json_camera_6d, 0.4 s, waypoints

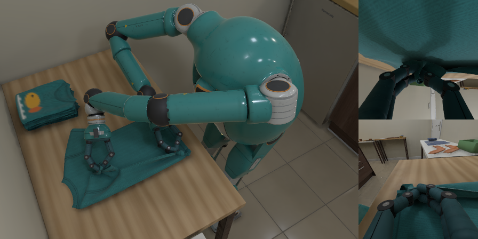R -17 106 1169, 46 85 -25, -87 37 -32, 0, tips 0 -5 142, 12 5 144, -12 6 144. L -271 162 1111, 8 100 1, 99 -8 11, 0, tips 0 7 143, 12 -6 145, -12 -8 145. Base. Camera 1793, 0 -64 -76
{"right": {"position": [-0.017, 0.106, 1.169], "rotation": [0.176, -0.365, -0.914, -0.871, 0.374, -0.317], "gripper": 0.000, "thumb": [0.000, -0.005, 0.142], "index": [0.012, 0.005, 0.144], "middle": [-0.012, 0.006, 0.144]}, "left": {"position": [-0.271, 0.162, 1.111], "rotation": [-0.108, 0.002, 0.994, 0.991, -0.081, 0.108], "gripper": 0.000, "thumb": [0.000, 0.007, 0.143], "index": [0.012, -0.006, 0.145], "middle": [-0.012, -0.008, 0.145]}, "base": [0.000, 0.000, 0.000]}

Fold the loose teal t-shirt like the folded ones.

{"right": {"position": [-0.017, 0.105, 1.170], "rotation": [0.171, -0.379, -0.909, -0.870, 0.374, -0.320], "gripper": 0.000, "thumb": [0.000, 0.013, 0.131], "index": [0.012, -0.009, 0.137], "middle": [-0.012, -0.009, 0.137]}, "left": {"position": [-0.273, 0.163, 1.116], "rotation": [-0.094, 0.041, 0.995, 0.993, -0.074, 0.097], "gripper": 0.000, "thumb": [0.000, -0.002, 0.139], "index": [0.012, 0.000, 0.142], "middle": [-0.012, 0.000, 0.141]}, "base": [0.000, 0.000, 0.000]}
